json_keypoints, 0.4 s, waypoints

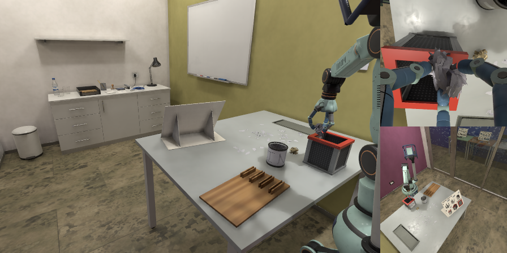R 276 -229 217, 1 1 -100, 89 -45 0, 42, tips 0 -27 145, 26 15 146, -26 14 146. Base. Camera -164 864 594, 77 -53 -36, -56 -83 1
{"arm": {"points": [274.8, -229.8, 337.3, 248.2, -215.2, 217.2, 303.4, -242.7, 217.4], "thumb": [0.0, -26.6, 145.5], "index": [26.4, 14.6, 145.8], "middle": [-26.0, 14.4, 146.1]}, "base": [0.0, 0.0, 0.000]}

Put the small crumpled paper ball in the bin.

{"arm": {"points": [244.6, -281.5, 319.4, 223.8, -271.2, 199.3, 265.7, -292.1, 199.4], "thumb": [0.0, -26.3, 146.1], "index": [22.7, 14.3, 145.0], "middle": [-23.0, 14.3, 145.7]}, "base": [-0.1, 0.0, 0.000]}
